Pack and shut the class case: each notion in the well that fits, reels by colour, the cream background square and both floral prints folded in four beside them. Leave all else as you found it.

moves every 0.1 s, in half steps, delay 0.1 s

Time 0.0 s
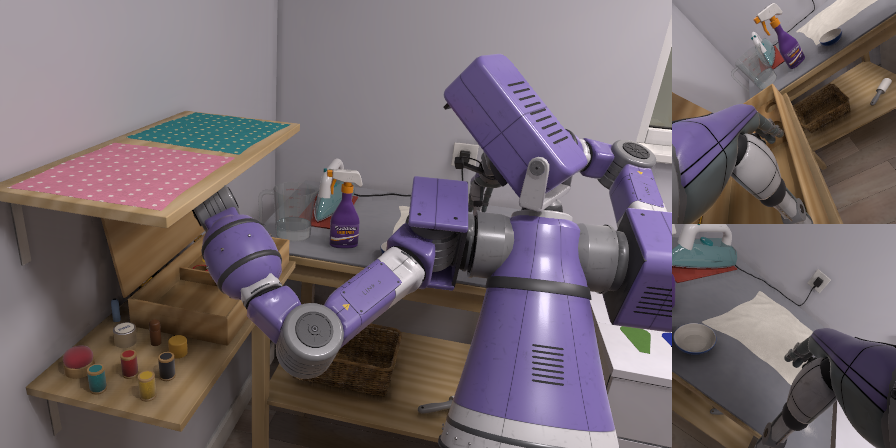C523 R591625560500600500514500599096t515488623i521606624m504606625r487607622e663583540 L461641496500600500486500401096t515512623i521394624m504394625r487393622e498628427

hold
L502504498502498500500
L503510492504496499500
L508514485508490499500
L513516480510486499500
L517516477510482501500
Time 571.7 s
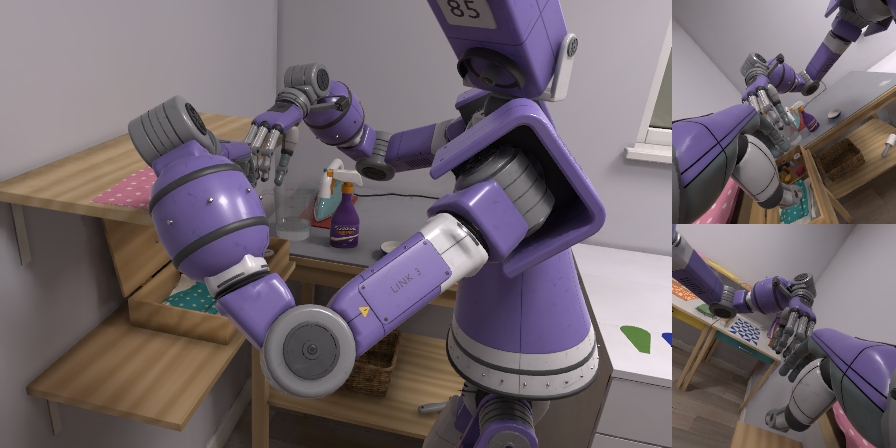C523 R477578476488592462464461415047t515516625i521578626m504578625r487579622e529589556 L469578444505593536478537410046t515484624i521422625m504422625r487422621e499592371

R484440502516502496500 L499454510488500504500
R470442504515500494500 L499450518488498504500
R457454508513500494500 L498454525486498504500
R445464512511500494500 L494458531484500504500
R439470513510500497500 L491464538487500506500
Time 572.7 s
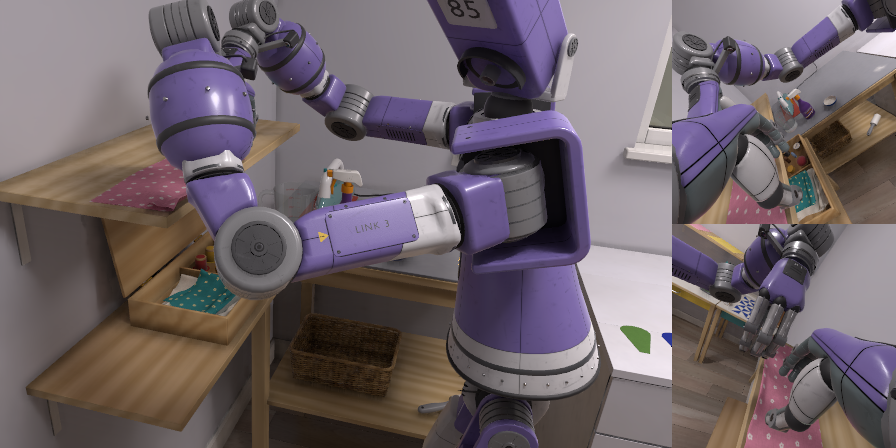C523 R455560481498598482461483410047t515516625i521578626m504578625r487579622e511562542 L466561458499599514477514404046t515484624i521422625m504422625r487422621e483572389

R449500499508500499500 L487496536496500503500e491476522
R461502498506500499500 L492498527498500502500
R473500498 L495498519
R486500498 L498498512498500500500
R494498499
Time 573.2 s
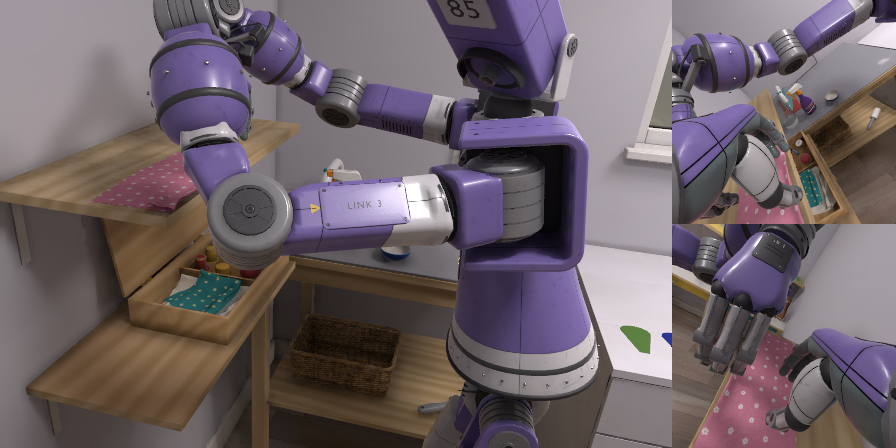C523 R442560481500599488461489409047t515516625i521578626m504578625r487579622e506554532 L463560467498599510477509403046t515484624i521422625m504422625r487422621e481566395

R498498498502500500500 L500500502
hold
L500500498
hold
hold
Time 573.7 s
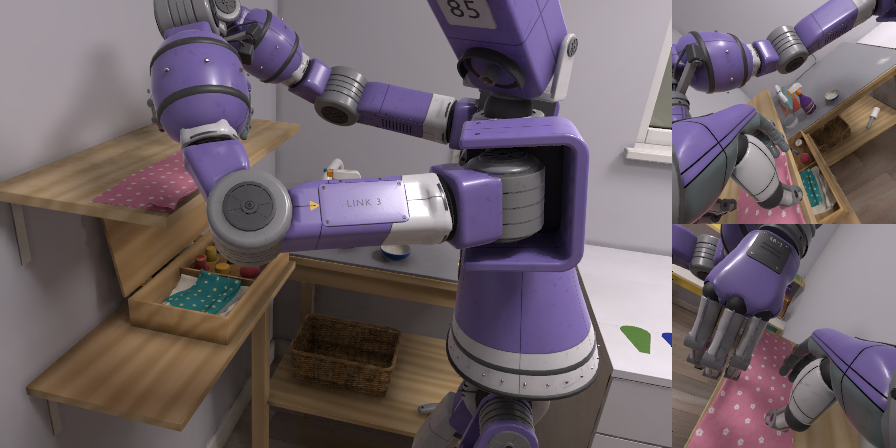C523 R441560481500599489461490409047t515516625i521578626m504578625r487579622e506553530 L462560468498600509477508403046t515484624i521422625m504422625r487422621e481565396

hold
B502504500
B507512500
B512521501
B515526501
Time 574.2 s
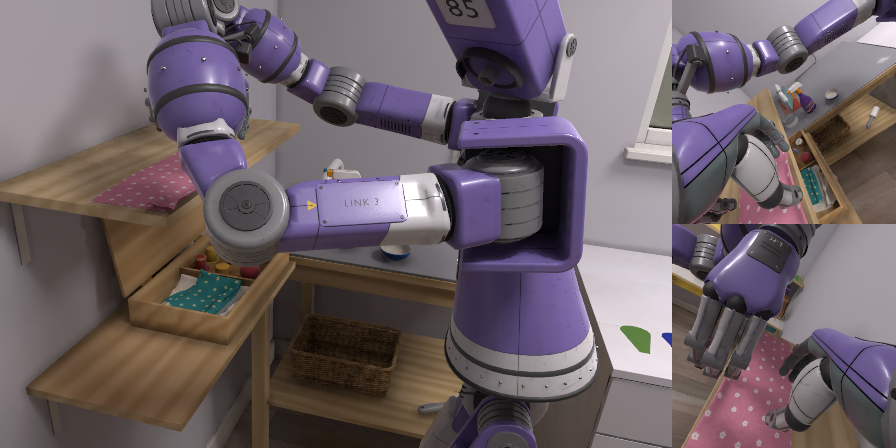C523 R439560479500599488460489409047t515516625i521578626m504578625r487579622e505553529 L461560466497600509477508403046t515484624i521422625m504422625r487422621e479565394

B515527501
R500500500 B512522501
B507513501
hold
hold
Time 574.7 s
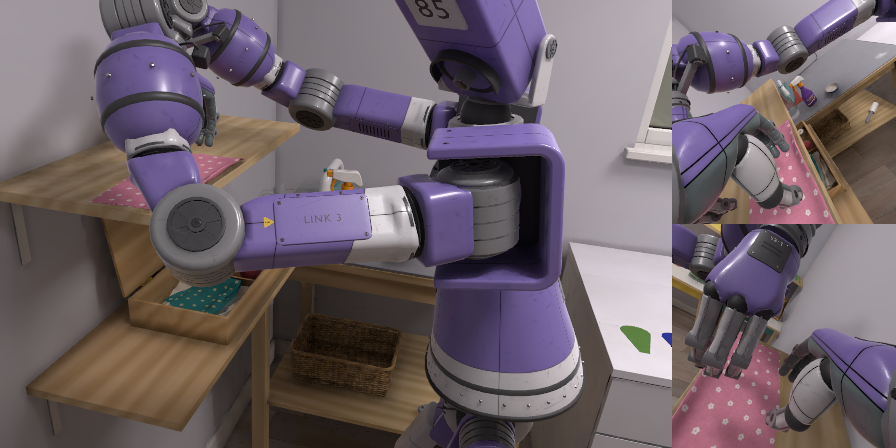C523 R430560468500599489461490409047t515516625i521578626m504578625r487579622e495553519 L451560455498600509477509403046t515484624i521422625m504422625r487422621e470565384

hold
hold
hold
hold
hold
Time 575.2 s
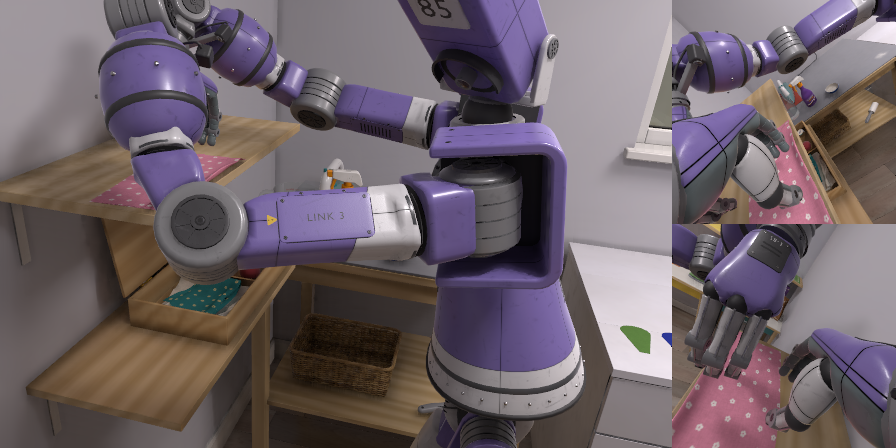C523 R430560469500599489461490409047t515516625i521578626m504578625r487579622e495553519 L451560456498600509477508403046t515484624i521422625m504422625r487422621e470565384

hold
R500504500502500500500 L499502504498500500500
R500508498504500499500 L497506507
R497514496506500497500 L496512513496500501500
R497518494506500497500 L494518517494500501500
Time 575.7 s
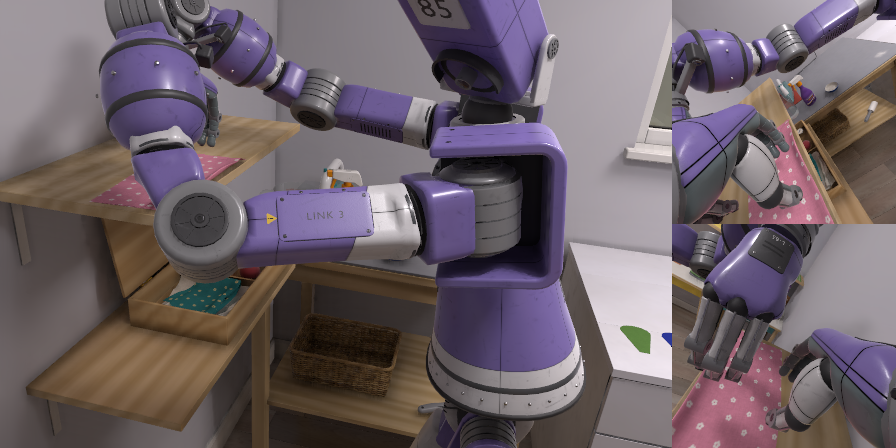C523 R430561469501600491461492408047t515516625i521578626m504578625r487579622e495553519 L451561457497600508477507403046t515484624i521422625m504422625r487422621e470565385

R497522494508500497500 L494522517494500503500
R497528494508500497500 L494526517494500503500
R499530494508500497500 L496528517494500501500
R499530496506500499500 L496528515496500501500
R500526498504498499500 L496524511496500501500
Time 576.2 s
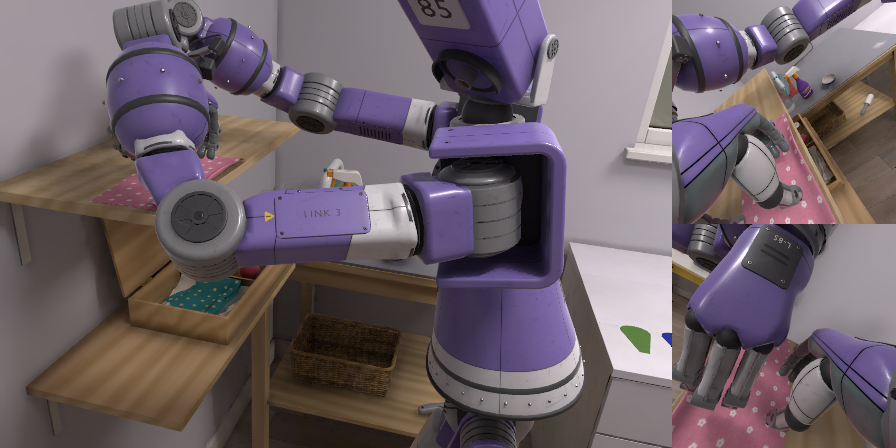C523 R430568468504600497461499408047t515516625i521578626m504578625r487579622e494555516 L450568461496600502477501403046t515484624i521422625m504422625r487422621e469566388

R498520498 L497520508
R500514498 L499514506
R500510500 L501512504
R500504500
L500502500
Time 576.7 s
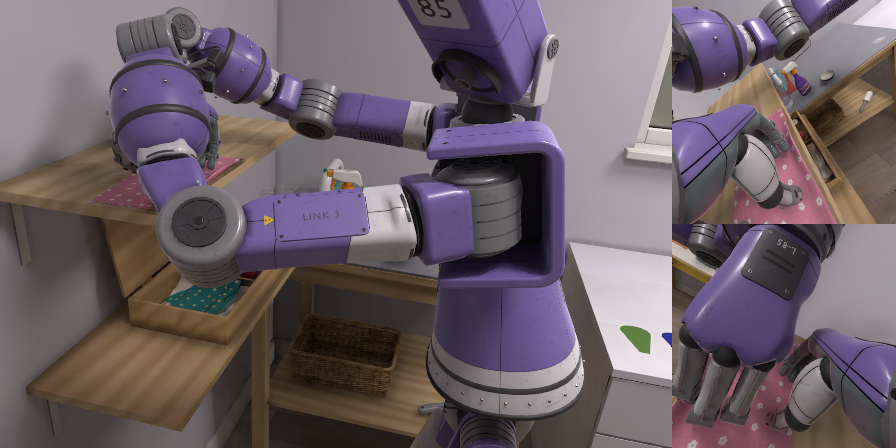C523 R430572467504600498461500408047t515516625i521578626m504578625r487579622e494557517 L449572463496600501477500403046t515484624i521422625m504422625r487422621e469569389

hold
hold
R500502500 L500504500
R500508500 L500508500
R500512500502500500500 L498510500
R500510500 L498508500
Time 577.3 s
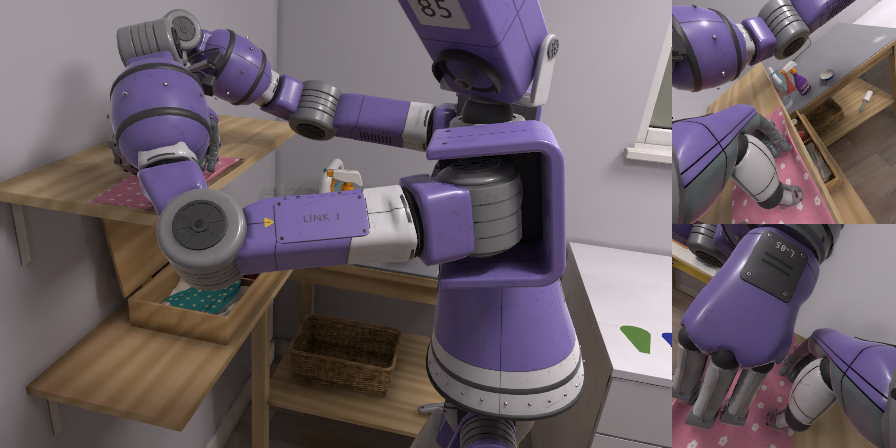C523 R430573467504600498461500408047t515516625i521578626m504578625r487579622e494558517 L449573463496600501477500403046t515484624i521422625m504422625r487422621e470569389

R502506500 L500506500
R500506500 L500506500
R500504502 L500506500
R500506502 L500506500498500500500
hold
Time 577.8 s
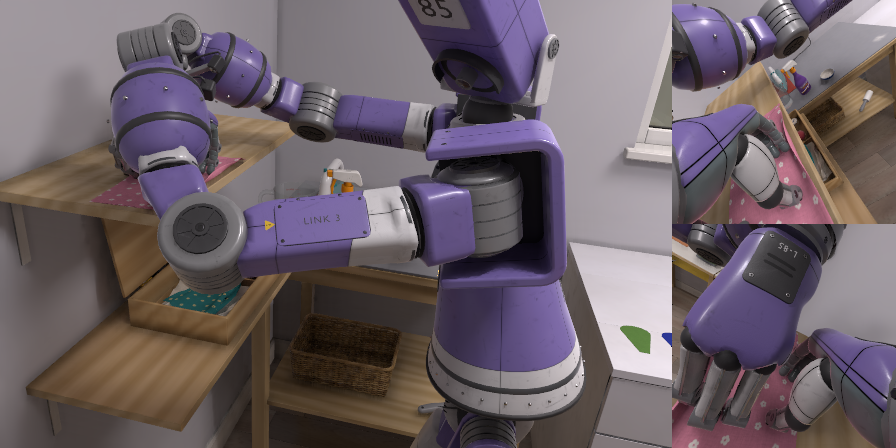C523 R430575467504600499461500408047t515516625i521578626m504578625r487579622e494559517 L449575463496600501477500403046t515484624i521423625m504422625r487422621e470570388

hold
Rt500504500i500497500m500498501r500497500 Lt500497500i500502500m500503500r500503500
Rt500506500i500495500m500496501r500495500 Lt500494500i500505500m500505500r500505500
Rt500506500i500495500m500495500r500495500
Rt500505500i500494500m500495500r500494500 Lm500505500r500505500
Rt500505500i500494500m500495500r500494500 Lt500497500i500504500m500505500r500505500
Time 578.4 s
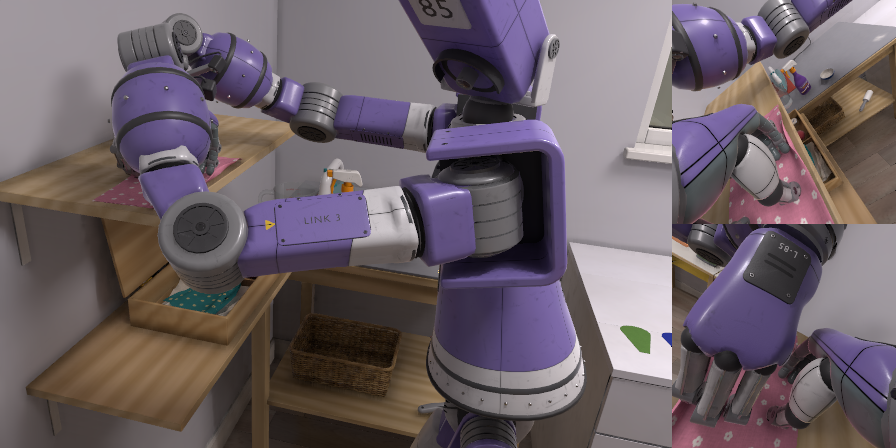C523 R430575467504600499462500408038t515520625i521573626m504574625r487574622e494559517 L449575463496600501477500403038t515479624i521425625m504427625r487426621e470570389

Ri500494500m500495500r500494500 Lt500497500i500504500m500505500r500505500
Rt500505500i500494500m500495500r500494500 Li500504500m500505500r500505500
Rt500505500i500494500m500495500r500494500 Lt500497500i500504500m500505500r500505500
Rt500506499i500494499m500495500r500494500 Lt500497500i500504500m500505500r500505500
Rt500506499i500494499m500495500r500494500 Lt500496500i500505500m500505500r500505500
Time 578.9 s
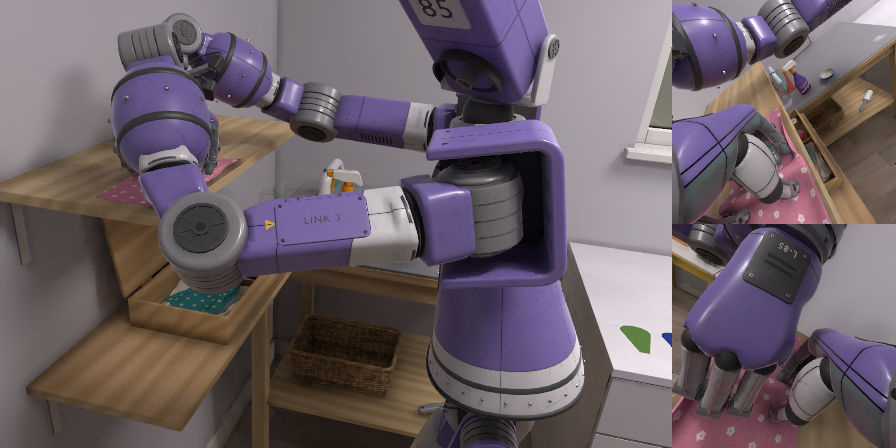C523 R430575467504600499461501408026t515525625i521565626m504566625r487564622e494559517 L449575463496600501477500403029t515476624i521428625m504434625r487434621e470570389

Rt500506500i500494500m500495500r500494500 Lm500505500r500505500
Rm500496500r500494500 Lt500496500i500505500m500505500r500505500
Rt500504500i500496500m500496500r500494500 Lt500496500i500505500m500505500r500505500
Rt500506500i500494500m500495501r500494500 Lt500496500m500505500r500505500
Rt500507500r500494500 Lt500496500i500505500m500505500r500505500
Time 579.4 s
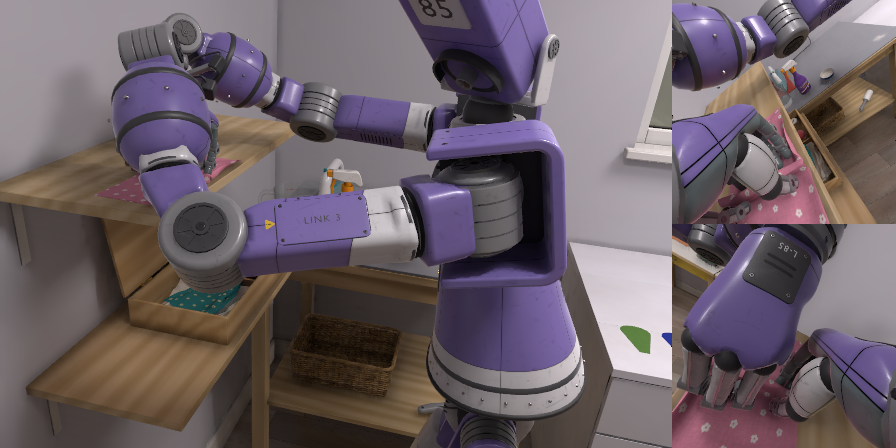C523 R430575467504600499461501408013t515530625i521557625m504559625r487555622e494559517 L449575463496600501477500403017t515471624i521435625m504442625r487442621e470570389

Ri500494500m500495500r500494499 Lt500496500i500505500m500505500r500505500
Rt499507499i500493499m500494500r500494499 Lt500496500m500506500r500505500
Rt499503499i500492498 Lt500495500i501505500m500506500r500505500
Rm500494500r500498500 Lt500495500i501505500m500506499r500505500
Rt500506498i500496498m500499499 Lt500495500i500505500m500505499r500504500
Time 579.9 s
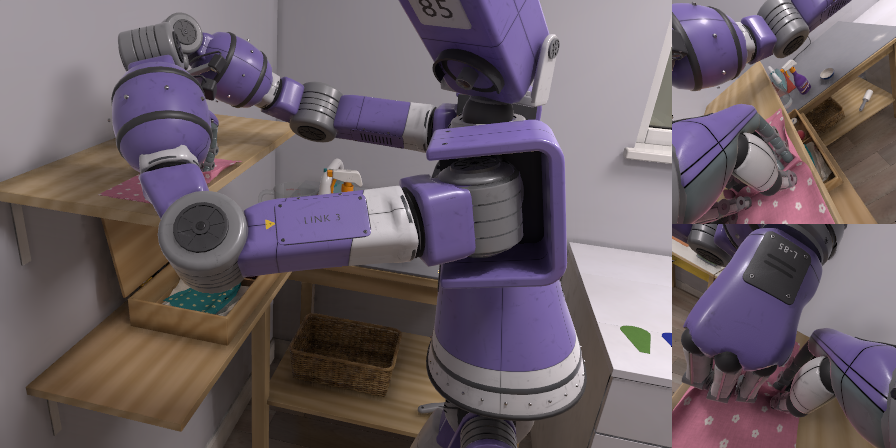C523 R430575467504600499461501408002t515534625i521551626m504551626r487547621e494559517 L449575463496600501477500403006t515466625i521441625m504449626r487449622e470570389

Rt501520493i499490496m501496497 Lt500493500i500505500m500502499
Rt503533486i498483492m501494495 Lt500498499i500506500
Rt505537481i497478489m501491495 Lt500498499i500507500
Lt500495499m501503499
Lt502479493i499510495m501507496
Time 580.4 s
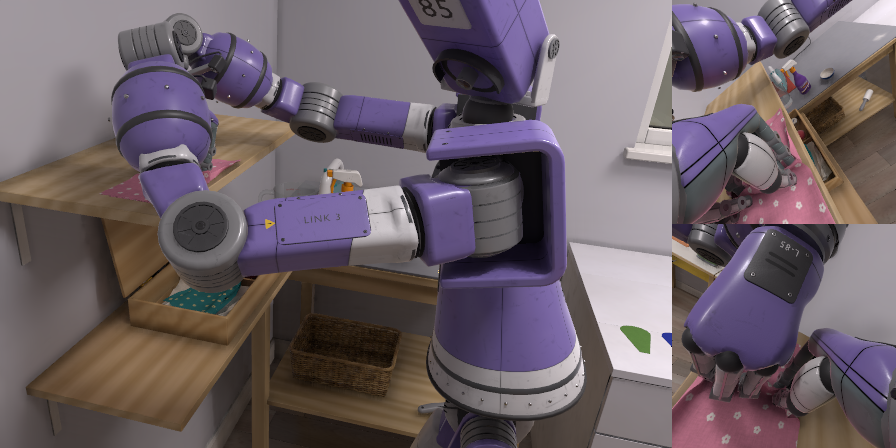C523 R430575467504600499461501408000t515538624i521550626m505550624r487547621e494559517 L449574463496600501477500403004t515466625i521446627m503449626r487452622e470570389

Lt504466486i499516491m501511494
Lt506459480i498521489m501513493
L500506500500500500500i497519490
hold
Lm501514492
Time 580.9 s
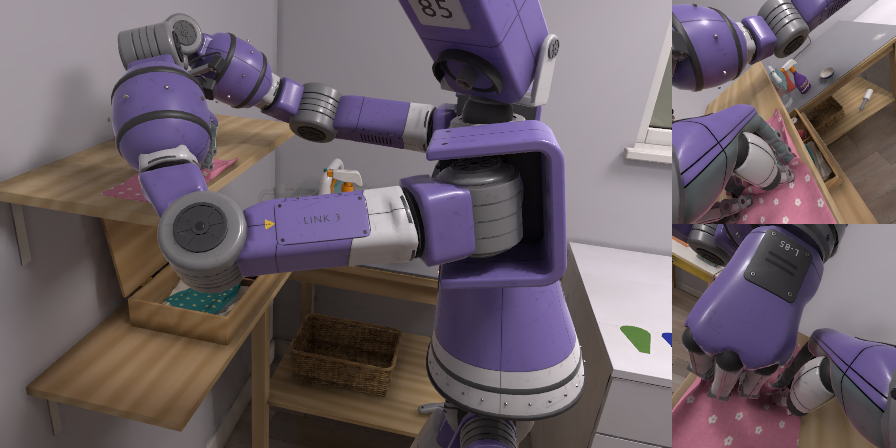C523 R430575467504600499461501408000t515539624i521551626m505550625r487547621e494559517 L449574463495600501477500403000t514462625i523447625m505448627r487451622e470570389

L500506500
R498500502 L500502500
R500492502 L498494498
R500484500t505534482 L496484499
R502476500498498500500 L498476500i496520490
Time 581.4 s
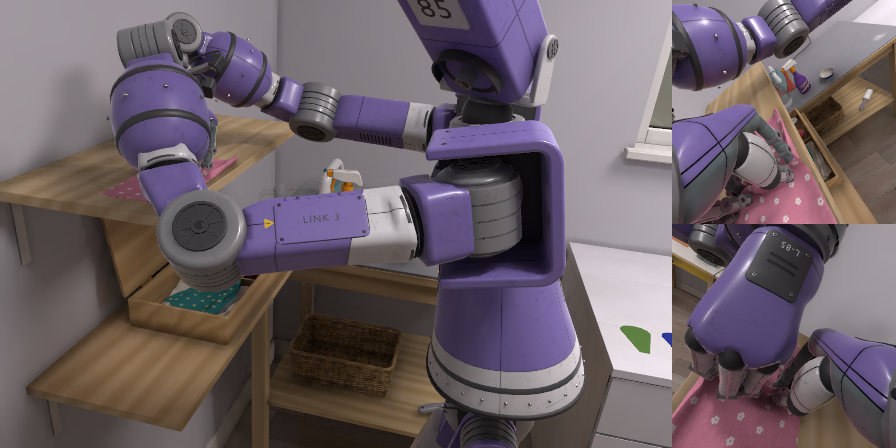C523 R430574467504600499461501408000t515540624i522551626m505550625r487547621e494559517 L449574463496600501477499403000t514461625i523447625m501449627r487451622e470570389

R502470500 L500472500502502498500
R500468500496500501500 L500470500504502497500
R498468500494500503500 L498468498506500497500
R500472502492500503500 L498468498508498499500
R500470502490500503500 L500468498510500499500
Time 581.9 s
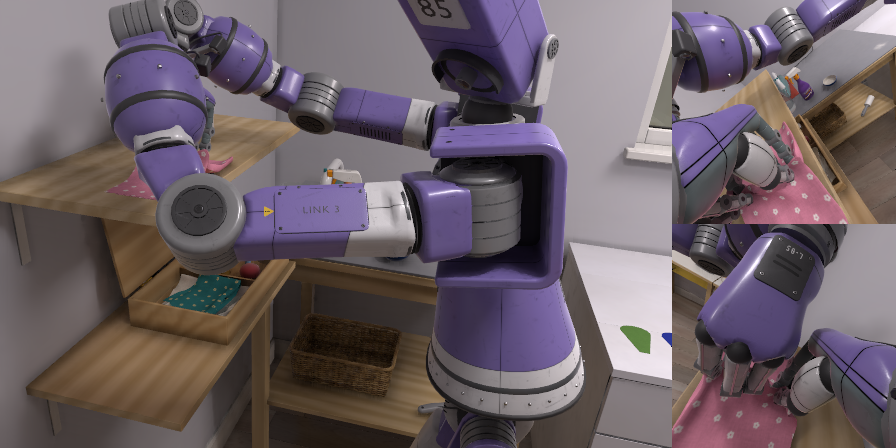C523 R430566467503600496462497408000t515540624i522551626m505550625r487547621e494554516 L449565463497600504476503403000t513461625i522447625m501449626r487452622e469565390

R500468502488500504500 L500468498512500496500
R502468500488500504500 L497470496512500496500
R502468500488500504500 L497472496512500496500
R500468498487500506500 L499470494514500498500
R498470498487500506500 L499470494516500496500
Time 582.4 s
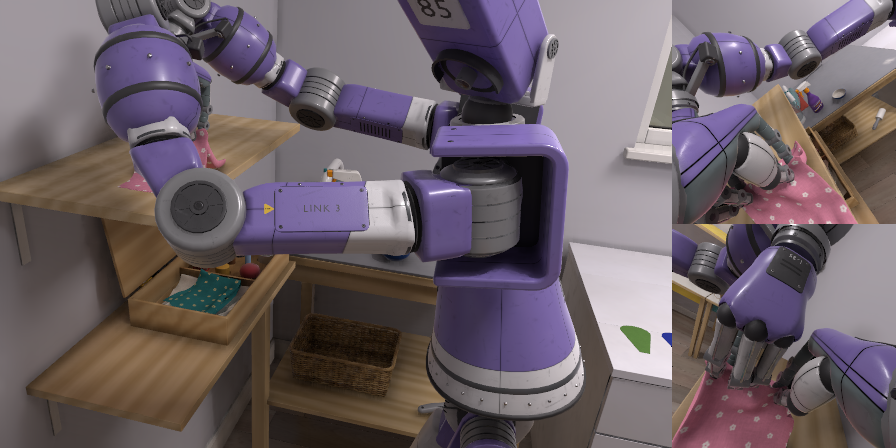C523 R430557467499599485462486408000t514540623i522551626m505550625r487547621e495553517 L448557462500599515476514404000t513461625i522447625m501449626r487452622e469563390

R498472498487500506500 L497472492516500496500
R498472498485500506500 L497474492514500496500
R498476498484500504500 L497474492514500496500
R497478496486500504500 L497476492514500496500
R499476496487500506500 L497478490516500496500
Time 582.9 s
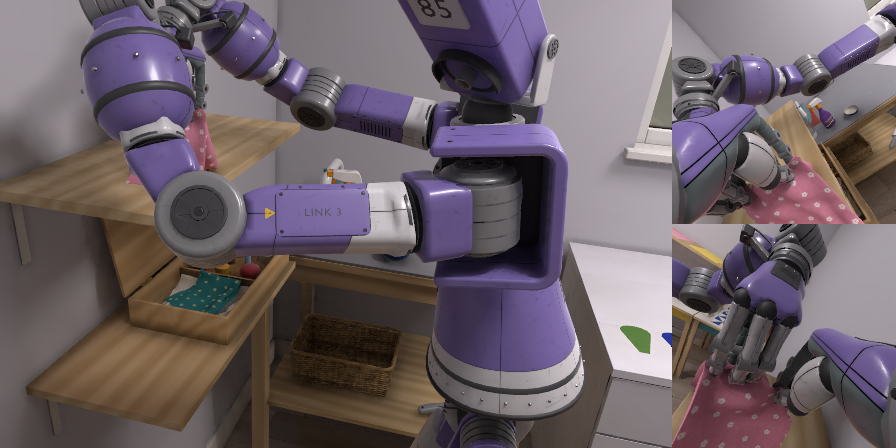C523 R430549466494596472463472411000t514540623i522551626m505550625r487547621e495553519 L448549461503596528477528407000t513461625i522447625m501449626r487452622e469563388

R499476494485500506500 L497478490516498498500
R497476494485500506500 L495478491516498498500
R495478493487500506500 L495480491514500496500
R497480492487500506500 L494482489514500496500
R499484492484500504500 L496482486514500496500
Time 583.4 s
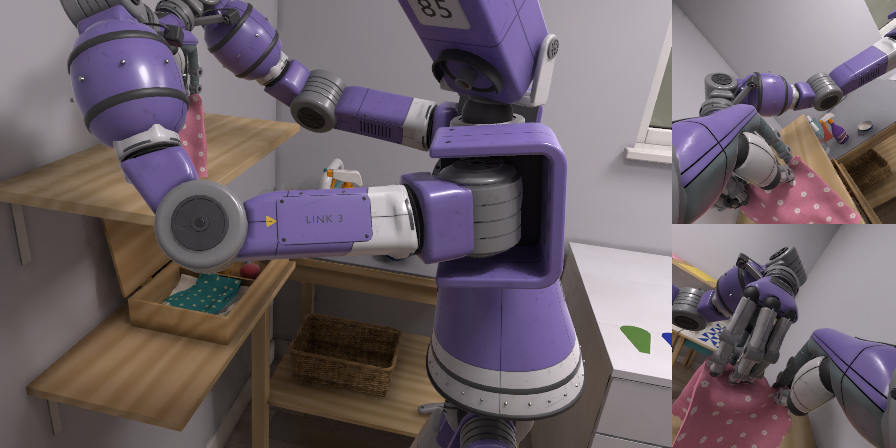C523 R429542464488591461465459416000t514540623i522551626m505550625r487547621e495554519 L447543459506591541479541411000t513461625i522447625m501449626r487452622e470565386

R497484490484500504500 L498482486516500496500
R497484490487500506500 L496484486514500496500m504514493
R497486490489500506500 L496486486512500498500
R499490492490500503500 L497490490510500499500
R499494494492500501500 L499494494508500499500t506462480i497521490
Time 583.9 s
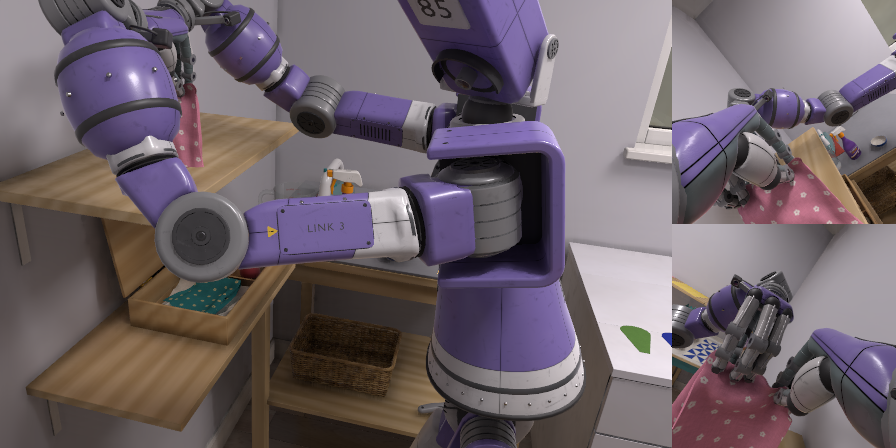C523 R428538461484585450467448421000t514540623i522550626m505550625r487547621e495557519 L446538456508585551480552417000t513461625i522447625m502449627r487452622e470567384

R500496498 L499496496m503515492
R500498500498500502500
R500498500
R498500500500500500500 Lt506462480
hold
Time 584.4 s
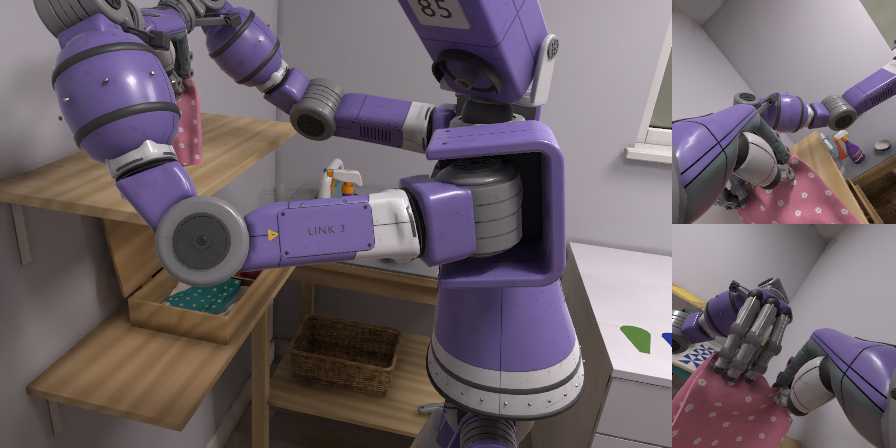C523 R428537460483584448468445423000t514540623i522550626m505550625r487547621e495558519 L446538455508584554480554418000t514461625i521447626m506448627r487452622e470568384

hold
hold
hold
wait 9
B494498500
B482496500
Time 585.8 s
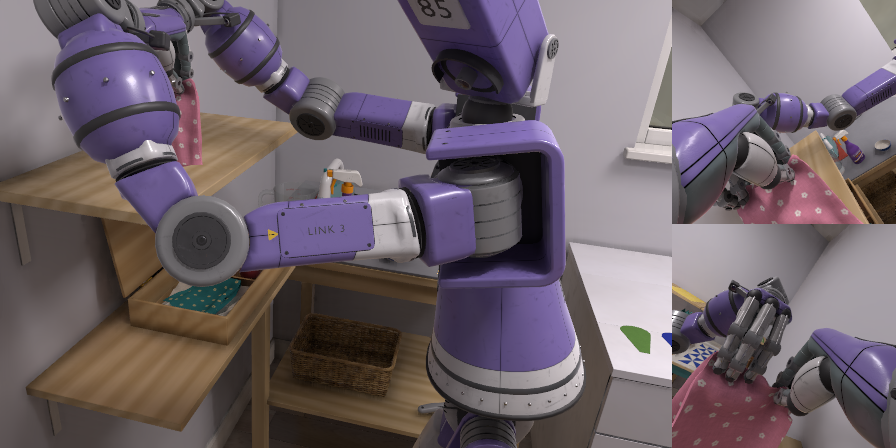C523 R428537460483584448468445423000t514540623i522550626m505550625r487547621e495557519 L446538455509584553480554418000t514461625i521447626m506448627r487452622e470568384

B467493500
L514496500500500500500 B455491500
B446488501
B442487501
B439487500
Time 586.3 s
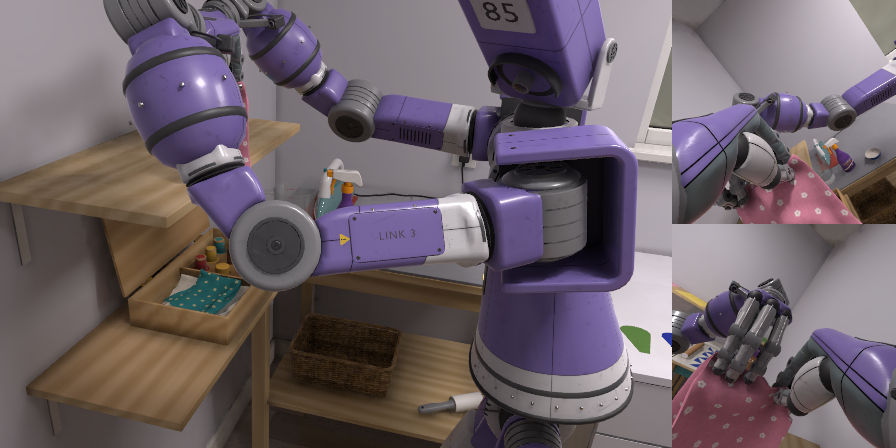C523 R450537459483584448468445422000t514540623i522550626m505550625r487547621e513557519 L468537454509584554480554418000t514461625i521447626m506448627r487452622e489567384

B441488500
B448489500
B456490500
L494502501 B469493500
B483496500
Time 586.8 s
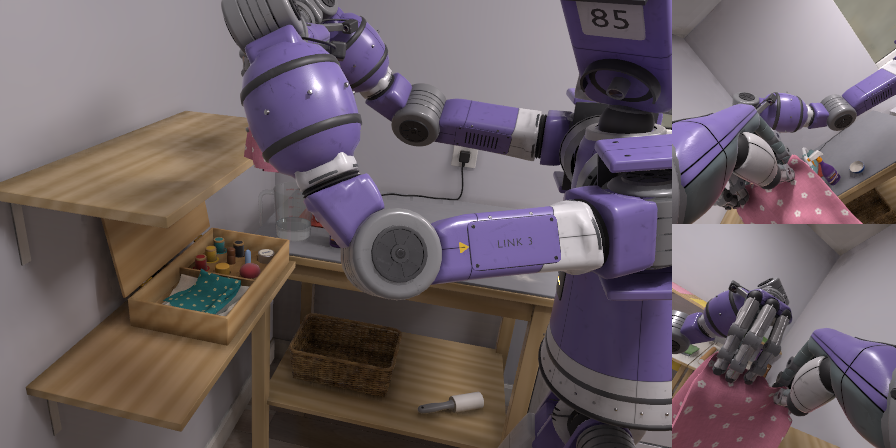C523 R479537459483584448468445423000t514540623i522550626m505550625r487547621e543557518 L497537454509584554480554418000t514461625i521447626m506448627r487452622e519568383

hold
hold
hold
hold
hold
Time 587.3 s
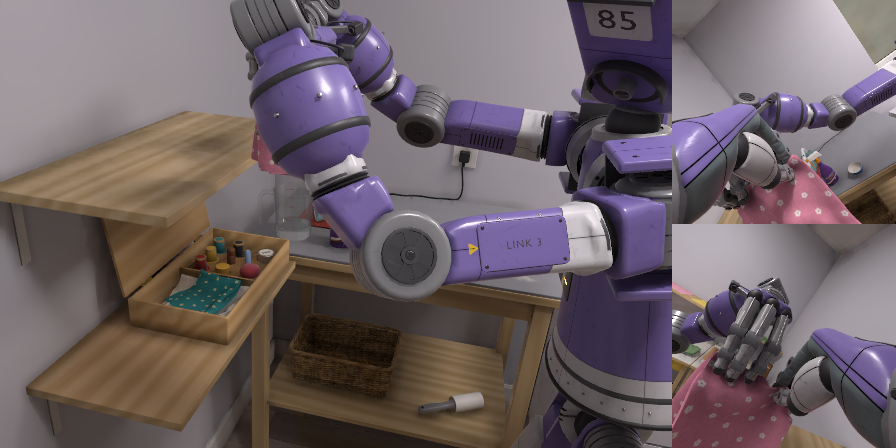C523 R480538459484584448468445423000t514540623i522550626m505550625r487547621e547558518 L498538454509584553481554418000t514461625i521447626m506448627r487452622e523568383

hold
hold
hold
hold
hold
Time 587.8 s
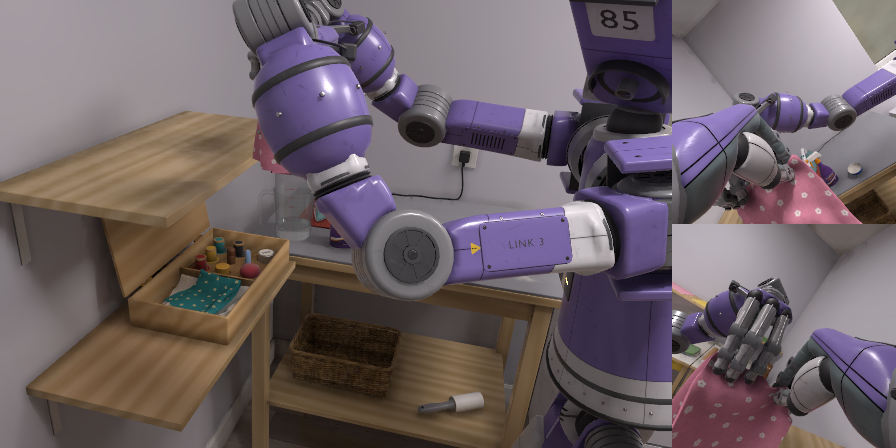C523 R480537459484584448468445423000t514540623i522550626m505550625r487547621e548557518 L498538454509584553481554418000t514461625i521447626m506448627r487452622e523568383

hold
hold
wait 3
R500508500 L500508500
R500518500498500500500 L500516498
R498530498 L500528498502500500500
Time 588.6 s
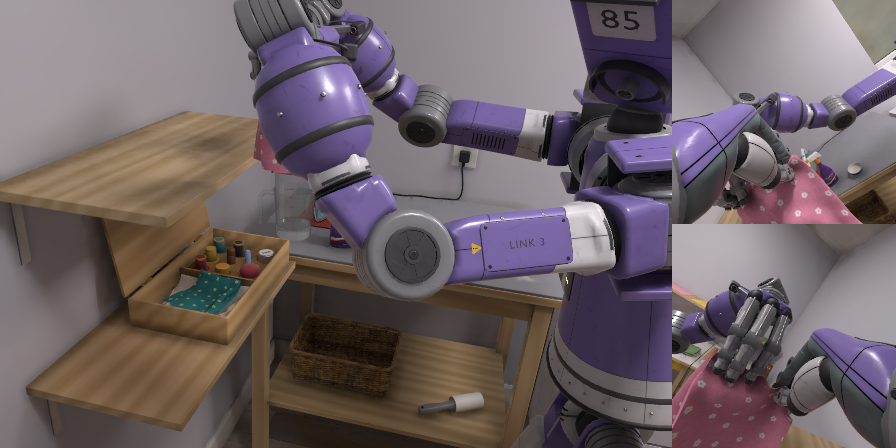C523 R481538459483584448468445423000t514540623i522550626m505550625r487547621e548558518 L499538454509584553481554418000t514461625i521447626m506448627r487452622e523568383

R498540498498500500500 L500538498
R498548498496500503500 L498548500504500499500
R498554500 L498554500
R498554500496500501500 L498554498502500498500
R498554498496500501500 L497554496504500497500
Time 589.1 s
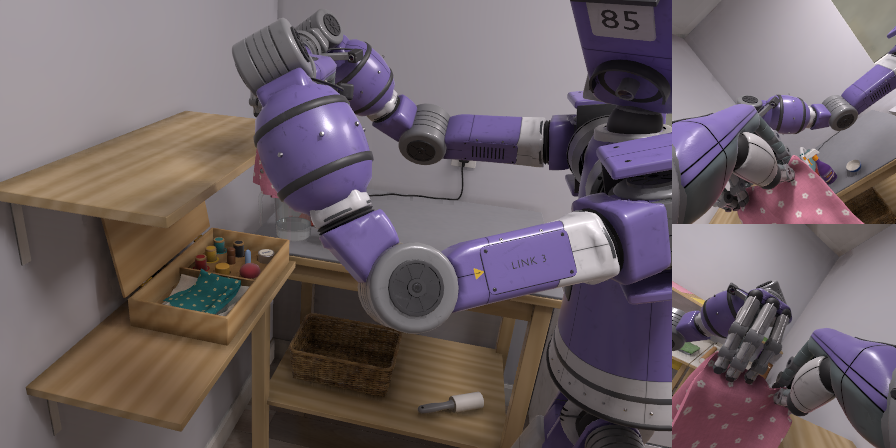C523 R480549458482582446468443424000t514540623i522550626m505550625r487547621e549568520 L498549454509583555481556419000t514461625i521447626m506448627r487452622e525577380

R498554498496500503500 L497554496
R500554498496500503500 L497554496502500500500
R500552500496500501500 L497554496502500500500
R502552500496500501500 L497554496504500499500
R500554498496500503500 L498554498
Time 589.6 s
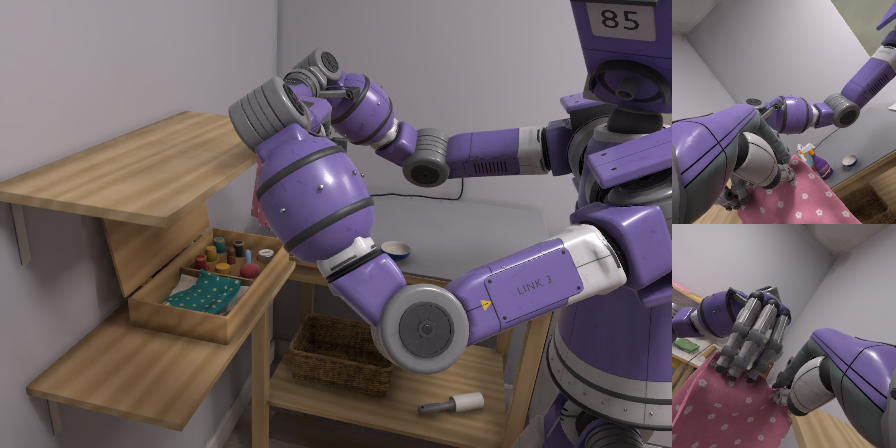C523 R480563458481580443469440426000t514540623i522550626m505550625r487547621e552580521 L498563453510581557481558421000t514461625i521447626m506448627r487452622e530588377

R500554498496498503500 L498554498502500500500
R498554498496498501500 L498556498502500500500
R498552498496500501500 L498554500504500499500
R500544498496500501500 L500544500
R500536498 L500534500502500500500
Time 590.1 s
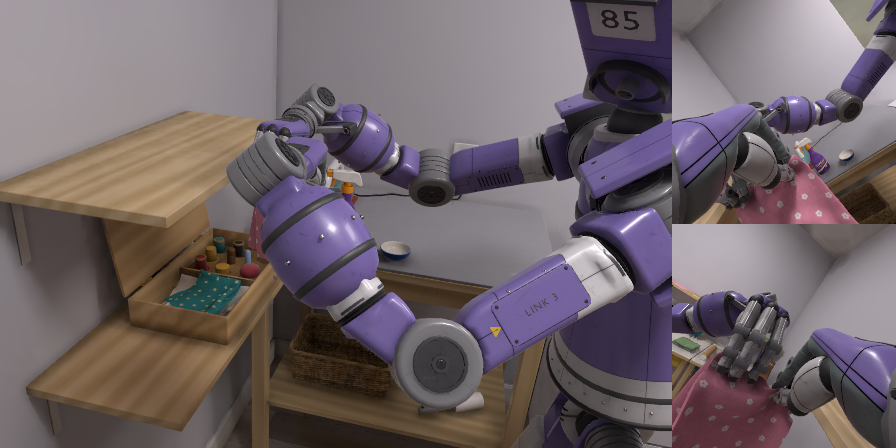C523 R480577457480578440470437428000t514540623i522550626m505550625r487547621e556591520 L497577453510579560481561423000t514461625i521447626m506448627r487452622e535597376

R500524498498500500500 L500524498
R500516500 L500516498
R500510500 L500508498
hold
R500500500
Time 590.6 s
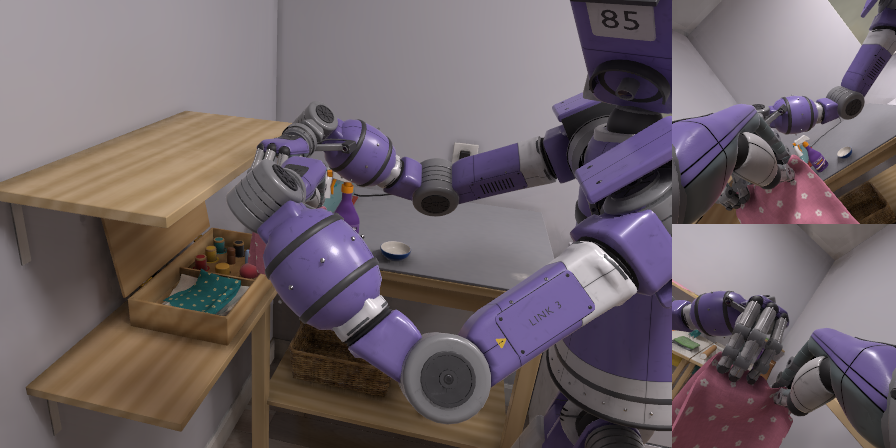C523 R480583457480577439470436429000t514540623i522550626m505550625r487547621e557595520 L497583452510579561481561423000t514461625i521447626m506448627r487452622e537600375

hold
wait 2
R500508500 L500506500
R498522500e497524505 L498520500500500498500e498520498
R496538501498500498500e491548505 L496536501499500496500e492542499
R496550501497500496500e485568506 L496548501499500496500e486560500
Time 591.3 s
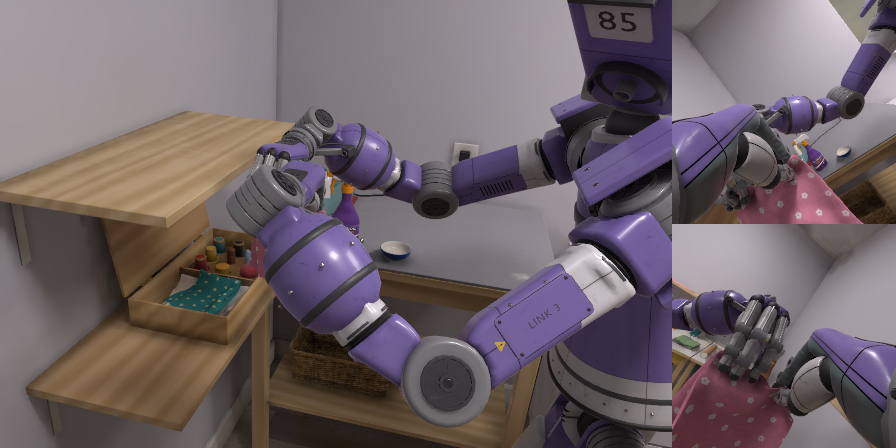C523 R479587457480577439470436429000t514540623i522550626m505550625r487547621e557596520 L497587452511579560482561423000t514461625i521447626m506448627r487452622e537601375

R498546500e485572506 L500548500e486566500
R502552500500500500500e489572506 L502552500e490566499
R502548500e491568505 L502548500e492562499
R500540500e489560506 L500540500502500500500e490556498
R500536500e489556506 L500540500e488554498
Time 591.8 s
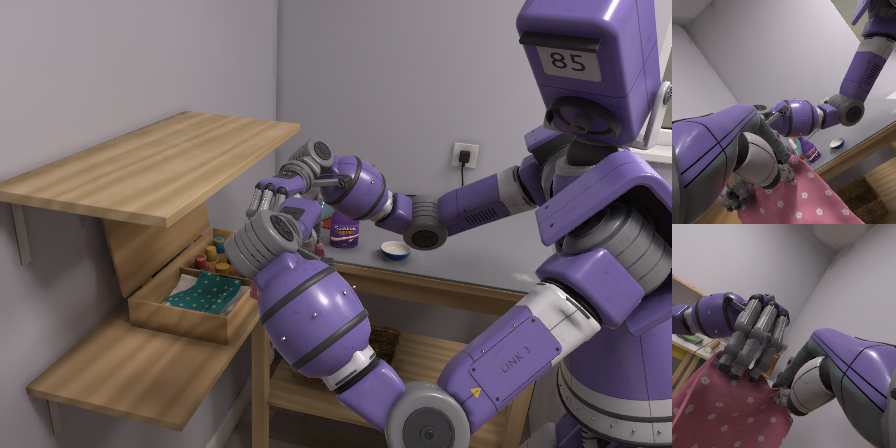C523 R479601457481576438469436430000t514540623i522550626m505550625r487547621e554615521 L497601452511579560483561423000t514461625i521447626m506448627r487452622e534619375

R500538500e489556506 L500540500e488552500
R502538500e490554503 L502538500e490550499
R502536500500500502500e490552503 L502536500e490548499
R502534500e490548503 L502534500500500502500e490546499
R500536500e492548503 L500538500e492546499
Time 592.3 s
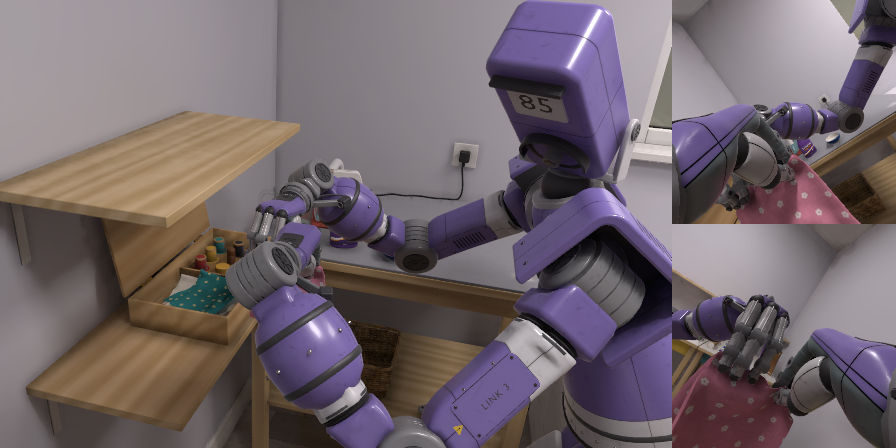C523 R479611457480576438470436430000t514540623i522550626m505550625r487547621e552630522 L497611453512579561483562423000t514461625i521447626m506448627r487452622e532633374

R500538500e492548503 L500538500e494546499
R500536500e492544503 L500536500e492544499
R500536500e492544503 L500536500e494544499
R500538500500500502500e494546503 L502538500e496544499
R500536500e496544503 L502538500500500502500e496544499
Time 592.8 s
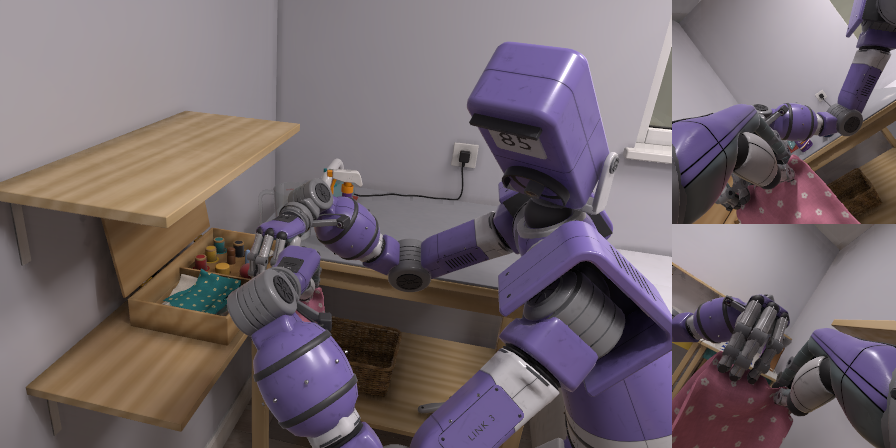C523 R479621457480576439470436430000t514540623i522550626m505550625r487547621e550643523 L497621453511579561482562423000t514461625i521447626m506448627r487452622e530645374

R500536500e494544503 L500536500e496542499
R500530500e492540503 L500530500e492538499
R500518500e492528503 L500520500e492528499
hold
R502500500500500502500
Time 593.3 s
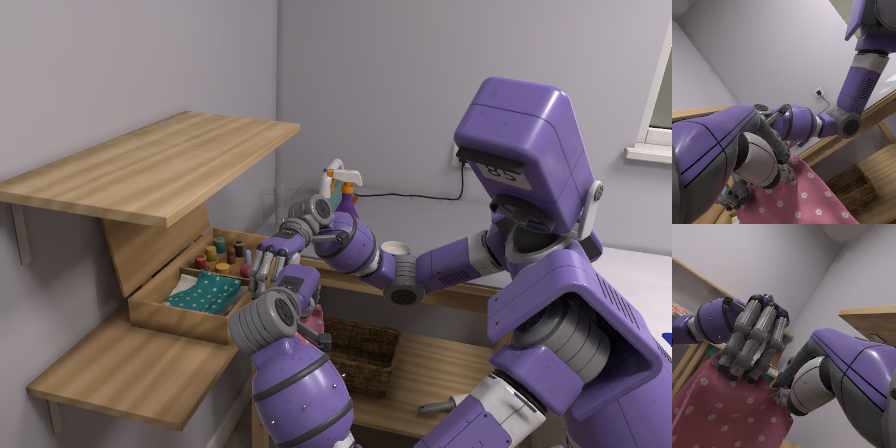C523 R479628457480576439470436430000t514540623i522550626m505550625r487547621e548653524 L497628452510579561482561423000t514461625i521447626m506448627r487452622e528655374

hold
L500502500
hold
hold
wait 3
B505500500
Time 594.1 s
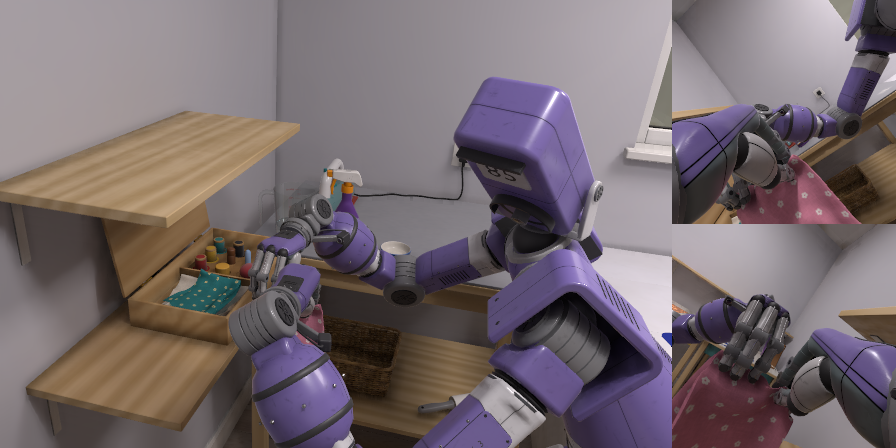C523 R480628457479576439471435429000t514540623i522550626m505550625r487547621e548653524 L497628452510579561482561423000t514461625i521447626m506448627r487452622e528655374

B517500500
B532500500
R490504503 L492506501500500500500 B546500500
L494504501 B556500499
B560500499
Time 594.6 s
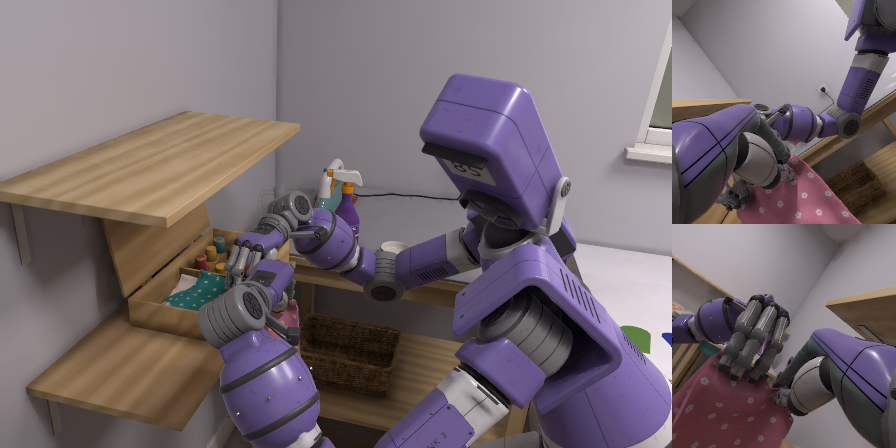C523 R465628460479576439471435429000t514540623i522550626m505550625r487547621e536653527 L483628456510579561481561423000t514461625i521447626m506448627r487452622e516655377

R498502500 B559500500
B554500500
B545500500
B533500500
B517500500
